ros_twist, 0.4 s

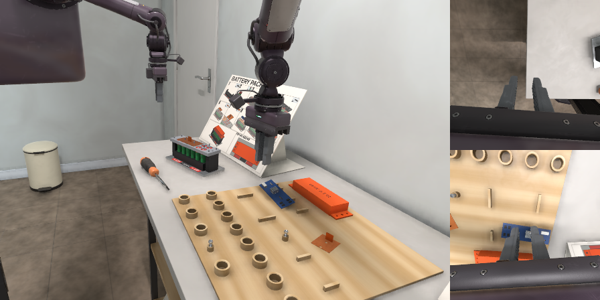R 475 -257 126, 0 0 -100, 15 99 0, 17. L 540 340 171, 0 0 -100, -37 -93 0, 23. Base. Camera -64 -695 389, 64 69 -34, 74 -67 5

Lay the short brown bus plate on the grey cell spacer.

right_twist: {linear: {x: -0.011, y: -0.202, z: -0.002}, angular: {x: 0.00, y: -0.02, z: -1.38}}
right_gripper: {position: 0.017}
left_twist: {linear: {x: -0.001, y: -0.001, z: 0.001}, angular: {x: 0.00, y: 0.00, z: 0.00}}
left_gripper: {position: 0.023}
cmd_vel: {linear: {x: 0.000, y: 0.000}, angular: {z: 0.000}}
